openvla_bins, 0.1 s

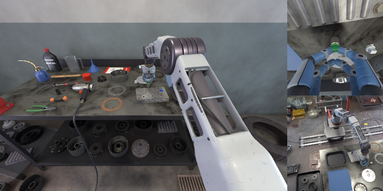R 38 -131 893, 0 55 84, -100 0 0, 9, tips 18 -12 147, 18 13 146, -18 5 146, -18 -6 146. Base. Camera 487, 0 -81 -59

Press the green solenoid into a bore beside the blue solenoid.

128 125 124 128 128 128 0 128 128 128 128 128 128 128 128 128 128 128 128 128 128 128
